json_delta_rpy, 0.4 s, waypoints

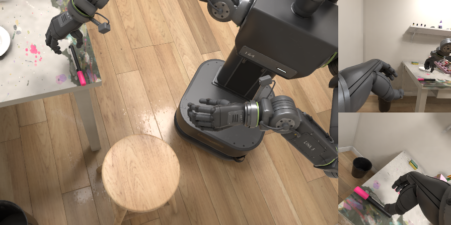R 451 -531 835, -2 -1 -100, 74 -67 -1, 41, tips 12 12 105, 18 66 105, 3 66 105, -10 66 102, -23 68 91. L 457 -145 890, -16 -81 -57, -84 41 -35, 32, tips 13 -17 104, 18 -62 105, 3 -62 105, -11 -62 102, -24 -64 92. Camera 818 -153 1537, -43 -6 -90, -44 89 15

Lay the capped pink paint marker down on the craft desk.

{"right": {"position": {"x": -7.6, "y": -7.4, "z": 35.9}, "rotation": {"roll": 0.6, "pitch": -0.9, "yaw": 0.0}, "grip": 0.50, "thumb": {"thumb_x": -0.1, "thumb_y": 0.2, "thumb_z": -0.1}, "index": {"index_x": 0.0, "index_y": -0.1, "index_z": 0.0}, "middle": {"middle_x": 0.0, "middle_y": 0.2, "middle_z": 0.0}, "ring": {"ring_x": 0.0, "ring_y": 0.2, "ring_z": 0.1}}, "left": {"position": {"x": 0.1, "y": -0.4, "z": -0.3}, "rotation": {"roll": 0.1, "pitch": 0.0, "yaw": 0.0}, "grip": 0.41, "thumb": {"thumb_x": 0.2, "thumb_y": 0.0, "thumb_z": 0.0}, "index": {"index_x": -0.2, "index_y": -0.3, "index_z": 0.1}, "middle": {"middle_x": 0.0, "middle_y": -0.5, "middle_z": -0.2}, "ring": {"ring_x": 0.1, "ring_y": -0.5, "ring_z": -0.1}, "little": {"little_x": 0.0, "little_y": -0.2, "little_z": 0.0}}}
